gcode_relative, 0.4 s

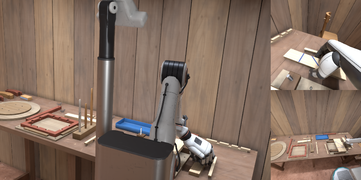R 639 -63 22, 40 -2 -92, -6 -100 0, 40, tips 21 24 177, 21 109 178, 9 62 105, -14 57 94, -31 56 85. Base. Camera -799 -269 790, 88 38 -27, 41 -91 6

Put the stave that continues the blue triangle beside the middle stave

G91 G1 X-0.5 Y0.2 Z-1.2 A0.0 B0.0 C0.0 S32.0
M100 (thumb) -0.5 5.5 0.0
M100 (index) 0.0 -5.0 0.0
